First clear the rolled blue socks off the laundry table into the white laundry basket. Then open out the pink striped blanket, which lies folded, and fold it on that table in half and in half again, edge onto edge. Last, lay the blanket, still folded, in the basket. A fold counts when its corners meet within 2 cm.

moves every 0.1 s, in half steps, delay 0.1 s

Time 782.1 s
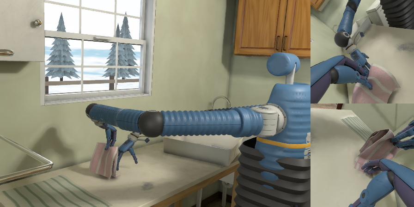C510 R467670676506600504422507438116t515473638i523611642m506611642r489611638e597600728 L443636655499600499433498425003t516475645i523457643m506457642r489457638e506572550

R489518491
R497516495
R501512498
R504506501
Rm500501500
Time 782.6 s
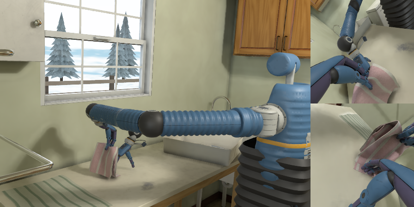C510 R463675674505600504421507438116t515473638i523611642m506610642r489611638e595603721 L443635655499600499433498425003t516475645i523457643m506457642r489457638e506572550

R504502501
hold
Rm500502501
hold
Ri499500500
Rm500503501
hold
R513502506e495498485
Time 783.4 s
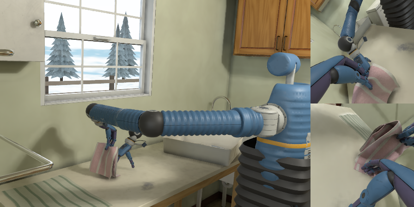C510 R463675674504600504421506438116t515473638i523611642m506610642r489611638e595603721 L443635655499600499433498425003t516475645i523457643m506457642r489457638e506572550

R526502512501502498500m500503501e501498511
R534502519500504497500m500502501
R538502520501506496500m500498501
R538500523503506497500m500495501 L507498504
R538502523503506497500i501500500m500493502 L509502508
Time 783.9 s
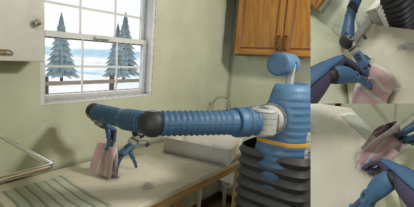C510 R468675677504600503420505440116t515473638i522611642m506618641r489611638e599602730 L443636655499600499433498425003t516475645i523457643m506457642r489457638e506572550

R538502523m500492502 L515506513
R540502524501504496500m500492502 L518510519
R545502528501506496500m500491502e515496532 L521514521
R548502531501506496500m500491501 L524516524
R548502533501504496500 L527516526
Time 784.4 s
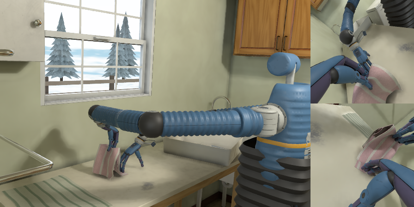C510 R477675683504600503417505444116t515473638i523611642m506614642r489611638e606601744 L446639659499600499433498425003t516475645i523457643m506457643r489457638e506573551

R549502535501504496500m500493501 L526516528
R548502533501504496500e528524529 L526516525
R545502534501506496500e529532525 L526518522
R542502531m500498501 L523518522
R540502530503504497500 L521518521
